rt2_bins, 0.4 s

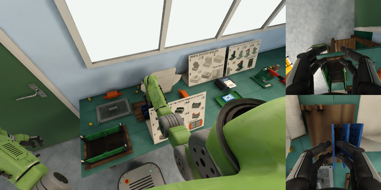R 550 -244 896, 0 0 -100, -100 1 0, 10, tips 19 -13 147, 18 13 146, -18 13 146, -18 -13 147. L 406 454 1032, 0 0 -100, 98 -19 0, 34, tips 19 25 147, 18 -25 147, -18 -25 147, -18 25 147. Base. Head -20 53. Camera 103 -24 1678, 56 -20 -80, -34 -94 0

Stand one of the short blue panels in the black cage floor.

0 128 128 129 128 128 128 255 128 130 128 128 125 128 128 125 128 128 131 128 128 128 128 128 128 128 185 128 128 128 128 128 128 128 128 128 128 128 128 128 128 128 128 128
